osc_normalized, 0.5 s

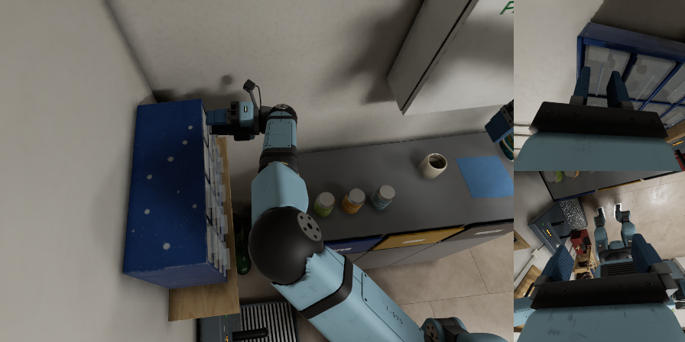R 504 82 171, 0 0 -100, 0 -100 0, 94. L 698 667 33, 9 100 0, 0 0 -100, 29. Camera 243 584 641, 45 -2 -89, -11 -99 -4

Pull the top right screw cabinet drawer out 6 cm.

[0.000, 0.000, 0.000, 0.000, 0.000, 0.000, -1.00, 0.000, 0.000, 0.000, 0.006, -0.012, 0.000, 0.99]
